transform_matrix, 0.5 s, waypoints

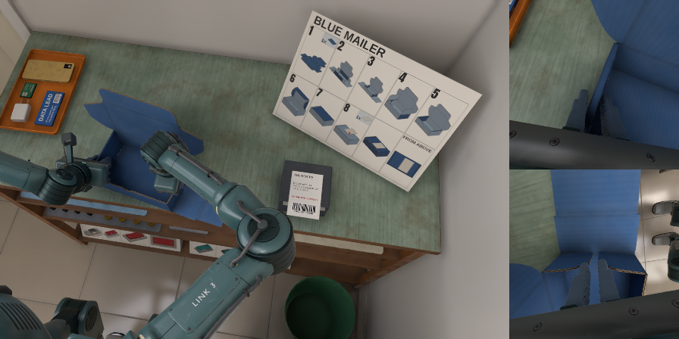R 488 -158 65, 10 1 -100, -99 -4 -10, 13. L 508 55 46, 64 5 -76, 2 -100 -4, 19. Base. Camera 156 -402 984, 40 7 -92, 19 -98 1
right matrix: 0.038 -0.995 0.095 0.488 -0.999 -0.037 0.010 -0.158 -0.007 -0.095 -0.995 0.065; gripper: 0.013
left matrix: 0.764 0.024 0.644 0.508 -0.008 -0.999 0.046 0.055 0.645 -0.040 -0.763 0.046; gripper: 0.019
base: 0.000 0.000 0.000

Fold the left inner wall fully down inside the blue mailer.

right matrix: 0.039 -0.996 0.086 0.486 -0.999 -0.038 0.006 -0.160 -0.002 -0.086 -0.996 0.057
left matrix: 0.754 0.043 0.656 0.515 0.003 -0.998 0.062 0.058 0.657 -0.045 -0.753 0.044; gripper: 0.015
